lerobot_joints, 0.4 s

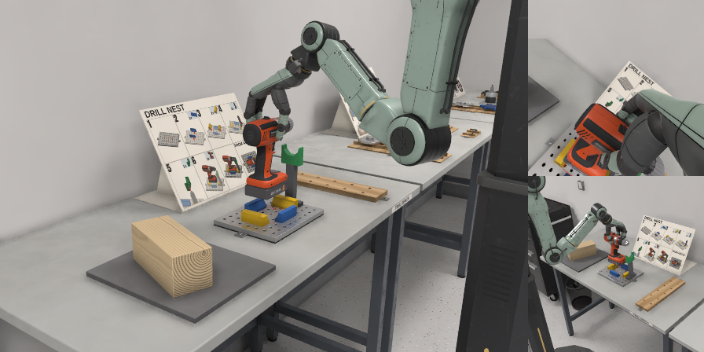R joints 13 -3 130 13 -92 -17, 506 -31 231, 0 1 -100, 99 15 0, 46, tips 20 22 149, 27 88 150, 5 87 150, -16 86 146. Torso joints 840. Base. Camera -328 995 527, 61 -74 -30, -77 -64 2
{"j1.pos": 12.9, "j2.pos": -2.6, "j3.pos": 129.8, "j4.pos": 13.1, "j5.pos": -92.0, "j6.pos": -16.5, "grip.pos": 40, "thumb_x.pos": 19.6, "thumb_y.pos": 22.1, "thumb_z.pos": 148.5, "index_x.pos": 27.1, "index_y.pos": 88.0, "index_z.pos": 150.0, "middle_x.pos": 5.3, "middle_y.pos": 87.3, "middle_z.pos": 149.8, "ring_x.pos": -16.4, "ring_y.pos": 86.5, "ring_z.pos": 145.8, "t1.pos": 840.4, "forward.pos": 0.0, "left.pos": 0.0, "turn_left.pos": 0.0}

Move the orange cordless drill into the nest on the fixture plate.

{"j1.pos": 14.6, "j2.pos": -3.9, "j3.pos": 127.0, "j4.pos": 11.5, "j5.pos": -87.7, "j6.pos": -16.4, "grip.pos": 28, "thumb_x.pos": 20.3, "thumb_y.pos": 58.2, "thumb_z.pos": 138.5, "index_x.pos": 26.6, "index_y.pos": 66.0, "index_z.pos": 144.7, "middle_x.pos": 5.2, "middle_y.pos": 77.7, "middle_z.pos": 146.4, "ring_x.pos": -16.1, "ring_y.pos": 80.9, "ring_z.pos": 144.7, "t1.pos": 840.7, "forward.pos": 0.0, "left.pos": 0.0, "turn_left.pos": 0.0}
